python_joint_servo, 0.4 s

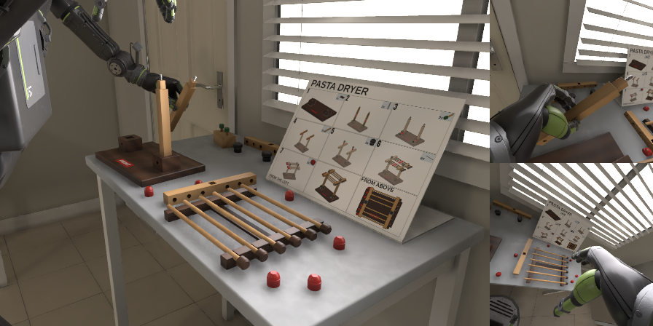R joints 124 29 -62 127 104 -112 100, 287 -72 415, 0 0 -100, 100 0 0, 96, tips 15 -12 123, 21 106 124, 4 106 125, -13 107 122, -28 104 102. L joints 2 117 -46 116 72 18 82, 409 410 162, 31 -64 -70, -91 -41 -3, 19, tips 15 -30 124, 23 -64 125, 6 -63 126, -10 -43 56, -22 -42 51. Torso joints 470. Base. Camera 274 -829 401, 25 91 -33, 96 -27 0
right.servo_j([2.159, 0.505, -1.087, 2.214, 1.817, -1.963, 1.746])
right.gripper.move(0.096)
right.move_thumb(0.015, -0.012, 0.123)
right.move_index(0.021, 0.106, 0.124)
right.move_middle(0.004, 0.106, 0.125)
right.move_ring(-0.013, 0.107, 0.122)
right.move_little(-0.028, 0.104, 0.102)
left.servo_j([0.038, 2.050, -0.802, 2.020, 1.261, 0.318, 1.424])
left.gripper.move(0.019)
left.move_thumb(0.015, -0.030, 0.124)
left.move_index(0.023, -0.064, 0.125)
left.move_middle(0.006, -0.063, 0.126)
left.move_ring(-0.010, -0.043, 0.056)
left.move_little(-0.022, -0.042, 0.051)
torso.move(0.470)
base.move(0.000, 0.000, 0.000)

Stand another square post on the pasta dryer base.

right.servo_j([2.160, 0.504, -1.087, 2.213, 1.816, -1.963, 1.746])
left.servo_j([0.139, 2.103, -1.320, 1.987, 1.164, 1.041, 1.580])
left.gripper.move(0.004)
left.move_thumb(0.017, -0.051, 0.116)
left.move_index(0.022, -0.054, 0.122)
left.move_middle(0.005, -0.051, 0.121)
left.move_ring(-0.010, -0.044, 0.055)
left.move_little(-0.022, -0.042, 0.050)
